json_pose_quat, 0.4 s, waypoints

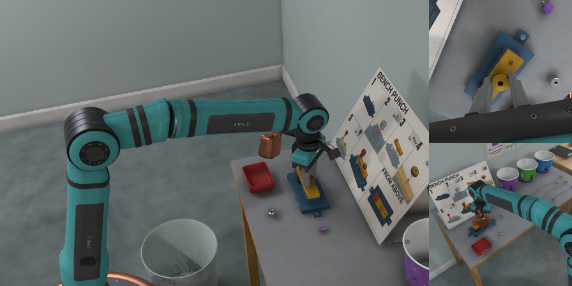R 650 356 74, 0 0 -100, -32 -95 0, 27. Camera 828 -880 1228, -26 73 -63, 96 25 -11
{"arm": {"position": [0.650, 0.356, 0.074], "rotation": [0.001, -0.987, 0.161, 0.000], "gripper": 0.027}}

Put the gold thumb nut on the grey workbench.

{"arm": {"position": [0.645, 0.342, 0.093], "rotation": [0.000, -0.987, 0.162, 0.000], "gripper": 0.000}}
